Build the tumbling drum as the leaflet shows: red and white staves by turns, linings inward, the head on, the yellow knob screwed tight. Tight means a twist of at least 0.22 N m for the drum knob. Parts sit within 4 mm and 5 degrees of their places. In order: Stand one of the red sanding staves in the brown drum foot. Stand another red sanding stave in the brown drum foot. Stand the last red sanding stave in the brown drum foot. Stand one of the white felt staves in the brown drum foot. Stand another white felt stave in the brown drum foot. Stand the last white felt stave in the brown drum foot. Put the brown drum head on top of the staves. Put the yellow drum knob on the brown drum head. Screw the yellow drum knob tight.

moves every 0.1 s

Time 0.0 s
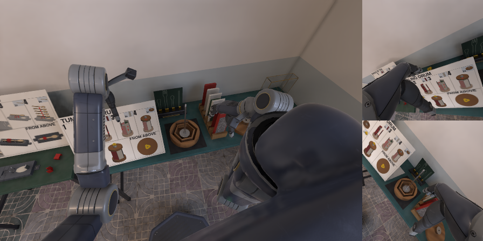C552 R543623342500600500444500583096t515488623i521606624m504606625r487607622l472604602e545633281 L439607349500600500556500417096t515512623i521394624m504394625r487393622l472396602e449608270

R500499498 L500499498
R500497498 L500497498
R500491499e500492500 L499491499e500492500
R500484499e499484499 L499484499e500484499
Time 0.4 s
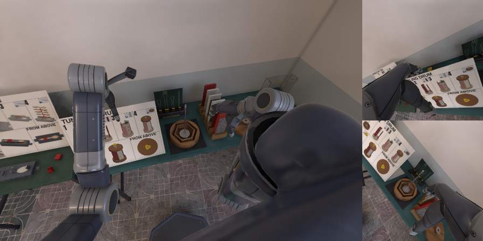C552 R543623342500600500444500583096t515488623i521606624m504606625r487607622l472604602e545634281 L439606349500600500556500417096t515512623i521394624m504394625r487393622l472396602e449609270

R500478499e500479501 L500478498e500479500
R499474498e503478505 L500474497e499477502
R499474498e504479504 L500474498e499477502
R500477498e503479501 L499477499e500478501
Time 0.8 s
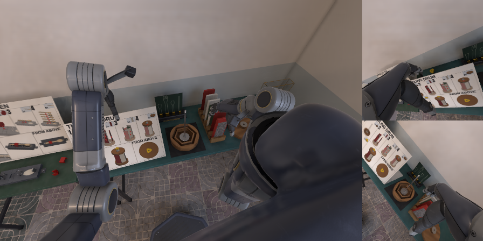C552 R543621342500600500444500583096t515488623i521606624m504606625r487607622l472604602e546634283 L439605349500600499556500417096t515512623i521394624m504394625r487393622l472396602e449609271

R500479499e501479500 L500479499e500479500
R500479499e500480500 L500479499e500479500
R500480498e497480500 L499480498e500480500
R500479498e499480500 L499479498e500480500
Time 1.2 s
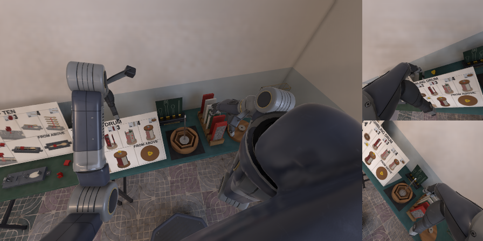C552 R543621342500600500444500583096t515488623i521606624m504606625r487607622l472604602e546634283 L439605349500600499556500417096t515512623i521394624m504394625r487393622l472396602e449609271

R499481498e498480498 L500481498e500481499
R500487498e495482494 L500487498e500484497
L500495498
hold
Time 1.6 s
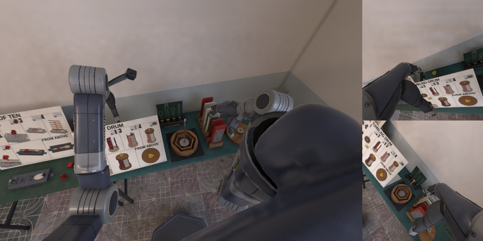C552 R543623342500600500444500583096t515488623i521606624m504606625r487607622l472604602e545633281 L439607349500600499556500417096t515512623i521394624m504394625r487393622l472396602e449609270

hold
hold
R500498499
B500500499
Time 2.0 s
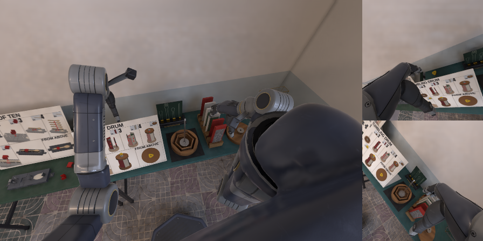C552 R543623342500600500444500583096t515488623i521606624m504606625r487607622l472604602e545633281 L439607349500600499556500417096t515512623i521394624m504394625r487393622l472396602e449608270

B503496493
B508490481
B513483467
B518476454
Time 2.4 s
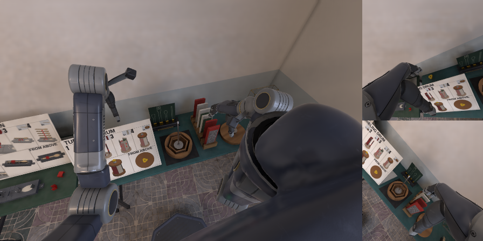C552 R543622343500600500444500583096t515488623i521606624m504606625r487607622l472604602e545633282 L439607350500600500556500417096t515512623i521394624m504394625r487393622l472396602e449609270

B522470444
B525465436
B526463431
B527462428
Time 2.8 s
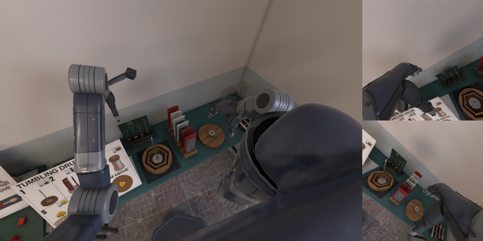C552 R543623342500600500444500583096t515488623i521606624m504606625r487607622l472604602e543633279 L439607349500600499556499417096t515512623i521394624m504394625r487393622l472396602e448608265

B526462428
B525463432
B524466438
B521471445
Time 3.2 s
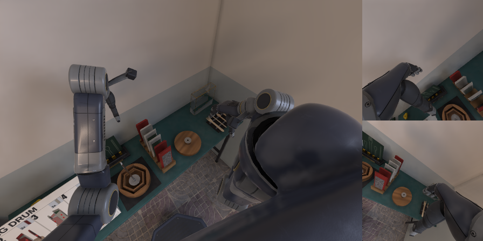C552 R543623342500600500444500583096t515488623i521606624m504606625r487607622l472604602e543633279 L439607349500600499556500417096t515512623i521394624m504394625r487393622l472396602e447608266

B517477456
B512484469
B507491482
hold
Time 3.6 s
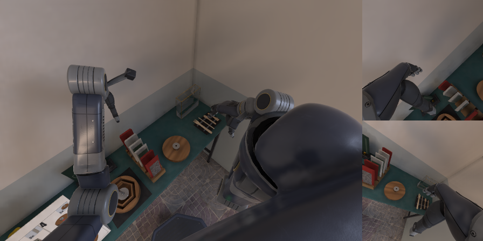C552 R542623341500600500444500583096t515488623i521606624m504606625r487607622l472604602e544633279 L438607348500600499556499417096t515512623i521394624m504394625r487393622l472396602e448609268

R498498496 L498498496
hold
hold
hold
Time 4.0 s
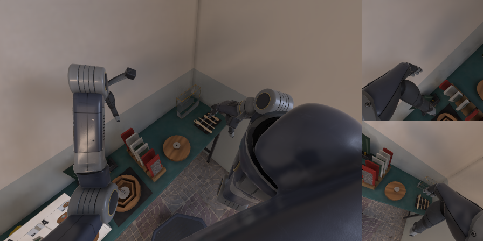C552 R543623342500600500444500583096t515488623i521606624m504606625r487607622l472604602e545633282 L439607349500600500556500417096t515512623i521394624m504394625r487393622l472396602e449608271

hold
hold
hold
hold
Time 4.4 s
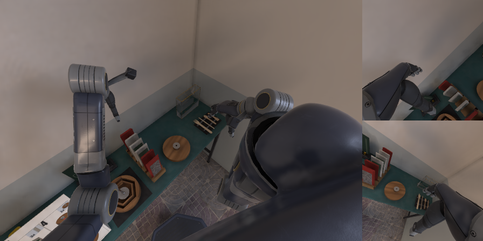C552 R543623342500600500444500583096t515488623i521606624m504606625r487607622l472604602e545633281 L439607349500600499556500417096t515512623i521394624m504394625r487393622l472396602e449608270

hold
hold
Ri501500500r500495501
Rm501500500r500472499l501485506
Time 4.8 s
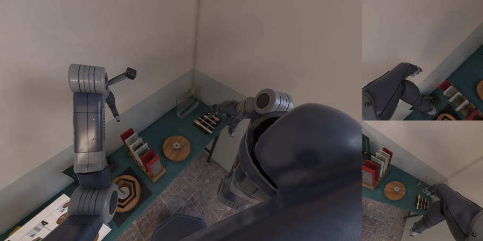C552 R543623342500600500444500583096t515488623i522605624m504606625r487604622l472604602e545633281 L439607349500600499556500417096t515512623i521394624m504394625r487393622l472396602e449608270

Ri502500500m502500500r501440477l505454502
Rr502440452l507436478 L500499498
Rr504464447l506451454
Rl504479458
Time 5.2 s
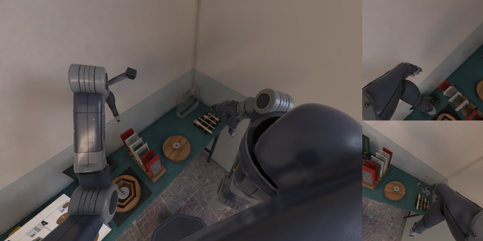C552 R543623342500600500444500583096t515488623i523606624m506606625r490540573l478537574e545633281 L439607349500600500556500417096t515512623i521394624m504394625r487393622l472396602e449608270

Rl501499479
Rr500501497l500501493
R496501498t500506501i501490501m500493500r500500499l501501496 L497500494
R488504495500499500500t500512501i501485501m500488500 L492503484
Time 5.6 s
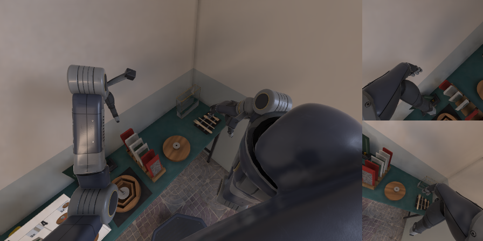C552 R541623342500600500444500583095t515491624i524600625m506603625r490540566l479539560e544633280 L438607347500600500556500417096t515512623i521394624m504394625r487393622l472396602e449609270

R477507492500498500500i500486501m500488500 L487506475
R466511489500497500500t500513500i500489500m500488500 L484508469
R458515487500496500500t500513500i500488500m500488500 L482509464
R452518486501496500500t500514500i500489500m500488500 L478511457
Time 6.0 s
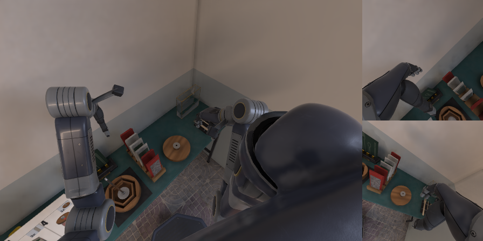C552 R526629338500600499440500580063t515507624i524583626m506587625r490540566l479539560e539634270 L431611334500600500556500417096t515512623i521394624m504394625r487393622l472396602e446616262

R449519486501496500500t500513500i500489500m500488500 L475513452
R448519485500496500500t500511500i500488500m501488500 L474513450
R448519486500496500500t500510500i500487500m501488500 L475513450
R448520486501496500500t500509500i500494500m500488500 L475514451
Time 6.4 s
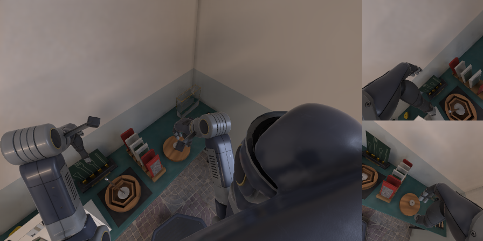C552 R502638333501600499435501576034t515521624i524569626m507572625r490540566l479539560e539632256 L419617312500600500556500417096t515512623i521394624m504394625r487393622l472396602e444626247

R449520486501496501500t500509500i500495500m500495500 L475514451
R449519486501496501500t500503500m500496500 L475513451
R450520487500496501500t500503500m500498500 L475513451
R454522488500496501500t500503499i500497499m500496499 L475514451
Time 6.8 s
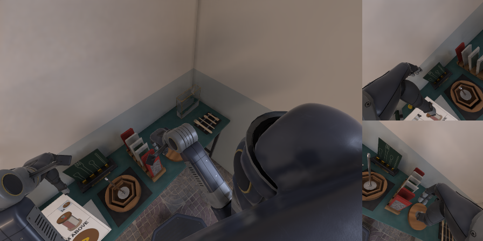C552 R479648327500600500430501572024t515526624i524566626m506566625r490540566l479539560e543632257 L407624290500600500556500417096t515512623i521394624m504394625r487393622l472396602e446632230

R464524490501497500500t500501500i500500499m500499500 L475514451
R479527494500498500500t500501500e500500498 L475513451
R491527498i500501500 L475513451
R498523499 L476513450
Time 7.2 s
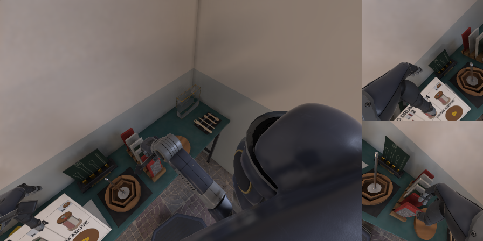C552 R471659325501600500428501570023t515528624i524566625m506566625r490540566l479539560e544632258 L396630269500600500556500417096t515512623i521394624m504394625r487393622l472396602e452634218

R501517499 L477512453
R501508500 L480511461
L484509468
L487508472
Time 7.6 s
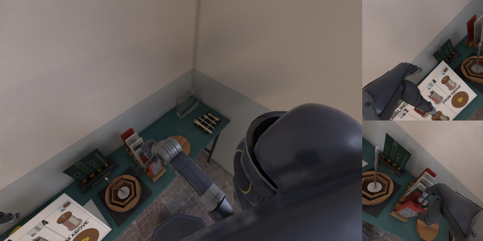C552 R470663325501600500428501570023t515528624i524565625m506566625r490540566l479539560e544631256 L387634252500600500556500417096t515512623i521394624m504394625r487393622l472396602e454634216

L490505478500499500500
L496502489
L500500497
hold
hold
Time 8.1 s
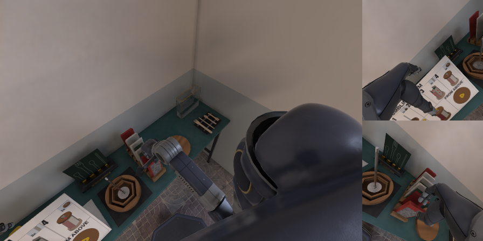C552 R471663325500600500428501570023t515528624i524565625m506566625r490540566l479539560e544631256 L385636248500600500556500417096t515512623i521394624m504394625r487393622l472396602e454634217

hold
hold
R502499499
L502499499
hold
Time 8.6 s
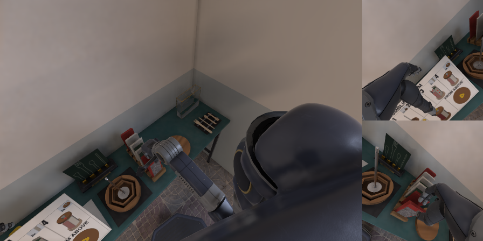C552 R471663325500600500428501570023t515528624i524565625m506566625r490540566l479539560e544631255 L385636248500600500556500417096t515512623i521394624m504394625r487393622l472396602e454634217

hold
L501499500
R501500500
R501506501
R501513501501500501500
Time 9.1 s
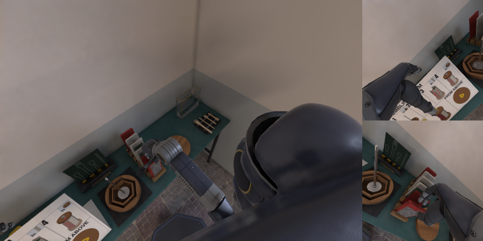C552 R471664325500600500428500570023t515528624i524565625m506566625r490540566l479539560e544631255 L385635248500600500556500417096t515512623i521394624m504394625r487393622l472396602e454634217

R501516501
R501516500
R501511499
hold
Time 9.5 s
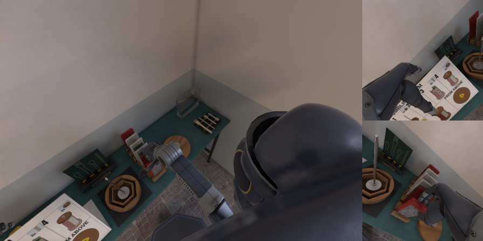C552 R471670325500600500428500570022t515528624i524565625m506566625r490540566l479539560e544631253 L385635248500600500556500417096t515512623i521394624m504394625r487393622l472396602e454634217

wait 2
Rt500505500i500496500m500495500
hold
Rm500495500
Rt500504500i500496500m500494500
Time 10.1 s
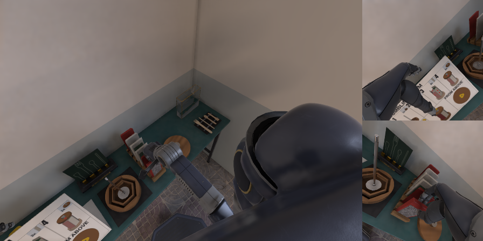C552 R471670325500600500428499570014t515532624i524562625m506561625r490540566l479539560e544631252 L385635248500600500556500417096t515512623i521394624m504394625r487393622l472396602e454634217

Rt500504500i500496500m500495500
Rt500504500m500494499
Rt500502500i500496500
Rt500499500i500496501m500499500
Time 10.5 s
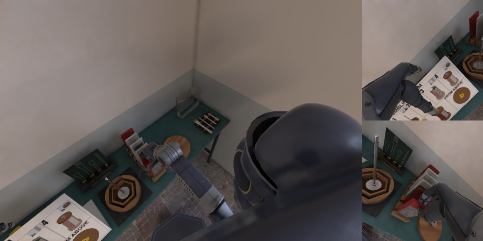C552 R471670325500600500428499570008t515534625i524558625m507557626r490540566l479539560e544631253 L385635248500600500556500417096t515512623i521394624m504394625r487393622l472396602e454634217

hold
Rt500503499i500500499m500498499
Rt500509498i499499498m499496498r500500499l500500499
Rt501513497i499497498m499495498r500500497l500500497
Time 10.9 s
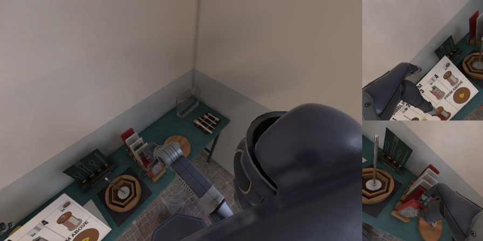C552 R471670325500600500428499570007t515534625i524556625m507556625r490540566l479539560e544631253 L385635248500600500556500417096t515512623i521394624m504394625r487393622l472396602e454634217

Rt501514496i499495498m499494497l501500497
Rt501512496r500500497
Ri499494498m500493497r500500497l501501497
hold
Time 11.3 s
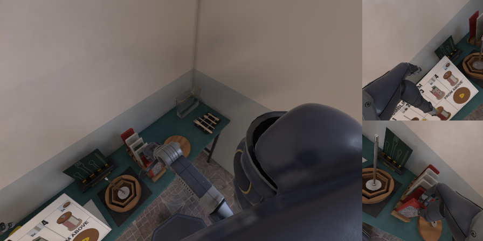C552 R471670325500600500428499570005t515536624i524556625m506556625r490540562l479539556e544631253 L385635248500600500556500417096t515512623i521394624m504394625r487393622l472396602e454634217

Rr500500497
Rr500501497l500500498
hold
Rr500501497l500500498
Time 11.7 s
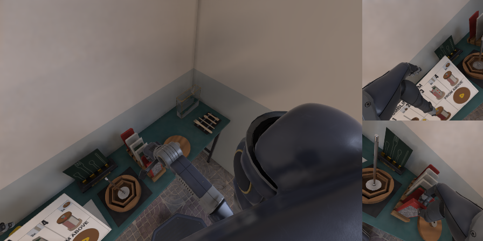C552 R471670325500600501428499570005t515536624i524556625m507556625r490541559l479540553e544631252 L385635248500600500556500417096t515512623i521394624m504394625r487393622l472396602e454634217

R501496500
R501489500
R501482499r500501499l500501499
R501477499
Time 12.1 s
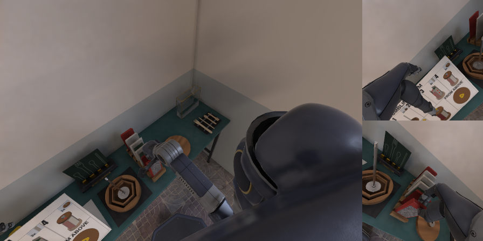C552 R471665325500600501428499570005t515536624i524556625m507556626r490541557l478541552e544631254 L385635248500600500556500417096t515512623i521394624m504394625r487393622l472396602e454634217

R501477499
R501481499r499501499l500501499
R499487498
R494493494500499500500
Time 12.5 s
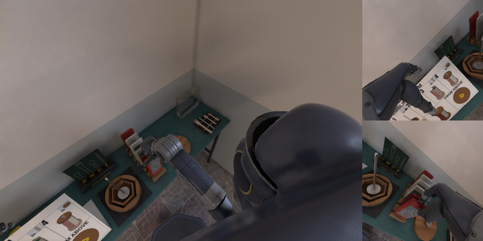C552 R470658325500600501428499570005t515536624i524556625m507556626r490542556l478542551e544632257 L385635248500600500556500417096t515512623i521394624m504394625r487393622l472396602e454634217

R486498489500497500500
R475500481500494500500
R467500477500492500500
R462499479500490500500
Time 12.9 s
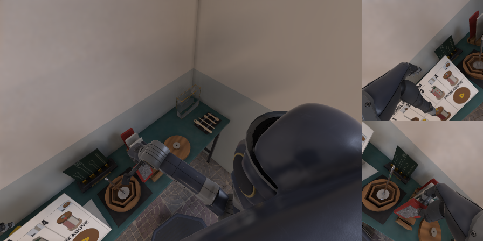C552 R458658317500600501422500562005t515536624i524556625m507556626r490542556l478542551e545633266 L385635248500600500556500417096t515512623i521394624m504394625r487393622l472396602e454634217

R458499485500488500500
R456499494500485500500
R455499500499482501500e477488565
R455499502499480501500e473482557
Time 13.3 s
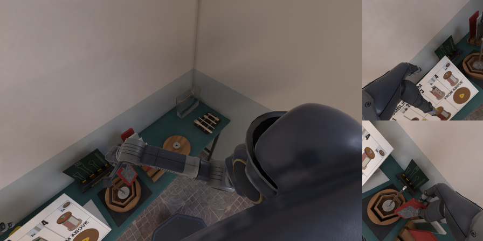C552 R438658314501600500409500541005t515536624i524556625m507556626r490542556l478542551e537631294 L385635248500600500556500417096t515512623i521394624m504394625r487393622l472396602e454634217

R456499501500479501500e470479547
R458498495500478501500
R462498487499477502500
R469498478499476502500
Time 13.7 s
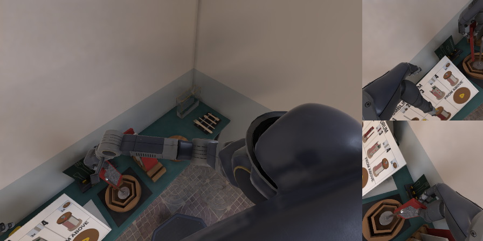C552 R420658311501600500400501508005t515536624i524556625m507556626r490542556l478542551e524621311 L385635248500600500556500417096t515512623i521394624m504394625r487393622l472396602e454634217

R477498472499476501500
R487500469499478501500
R496501471500482502500
R501502480500488501500
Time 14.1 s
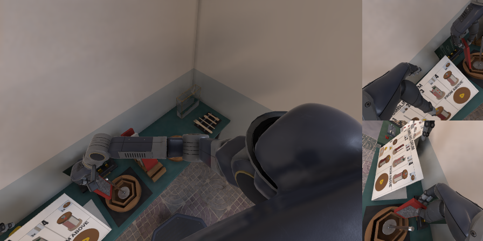C552 R414658298500600500403500478005t515536624i524556625m507556626r490542556l478542551e516617314 L385635248500600500556500417096t515512623i521394624m504394625r487393622l472396602e455634217

R503502488499493501500
R502501495
R502500498500499500500
hold
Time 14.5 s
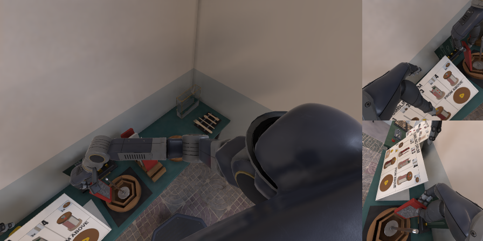C552 R415659296500600500404500473005t515536624i524556625m507556626r490542556l478542551e516617313 L385635248500600500556500417096t515512623i521394624m504394625r487393622l472396602e454634217

hold
R500500499500500501500
R500500499500499501500
R500500499500499501500
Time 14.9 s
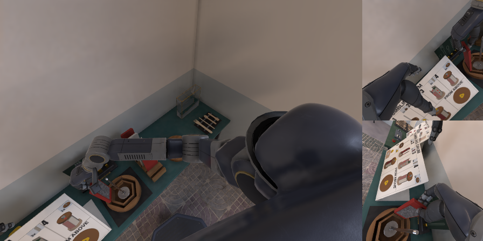C552 R414660296499600500404499472005t515536624i524556625m507556626r490542556l478542551e516617313 L385635248500600500556500417096t515512623i521394624m504394625r487393622l472396602e454634217

R500500499
R501501499500499501500
R501500499
hold
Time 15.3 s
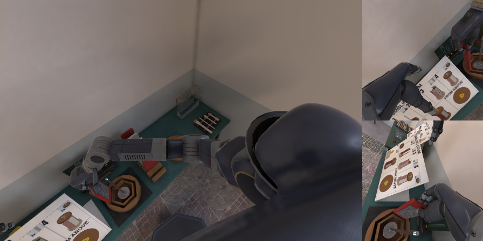C552 R414660296498600500404498471005t515536624i524556625m507556626r490542556l478542551e516618313 L385635248500600500556500417096t515512623i521394624m504394625r487393622l472396602e454634217

hold
hold
hold
R502500501
